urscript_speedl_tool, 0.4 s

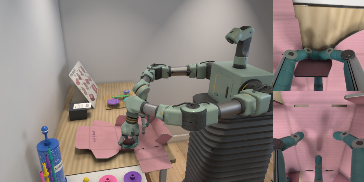R 23 639 1010, 0 100 0, 95 0 -31, 75, tips 0 -45 146, 40 23 147, -40 23 147. L -52 645 834, -17 99 -4, -73 -15 -67, 0, tips 0 7 132, 5 -2 132, -10 -6 133. Base. Camera 677, 0 38 93, 100 1 0

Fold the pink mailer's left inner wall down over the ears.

speedl(in_tool([0.002, 0.002, 0.023, 0.00, 0.00, 0.01]), a=5) # right
rq_move(119) # right
set_thumb([0.000, 0.000, 0.000]) # right
set_index([0.000, 0.000, 0.000]) # right
set_middle([0.000, 0.000, 0.000]) # right
speedl(in_tool([0.001, -0.002, 0.001, 0.00, 0.00, 0.00]), a=5) # left
rq_move(255) # left
set_thumb([0.000, 0.021, 0.020]) # left
set_index([0.024, -0.013, 0.033]) # left
set_middle([-0.028, -0.017, 0.032]) # left
set_base([0.000, 0.000, 0.000])
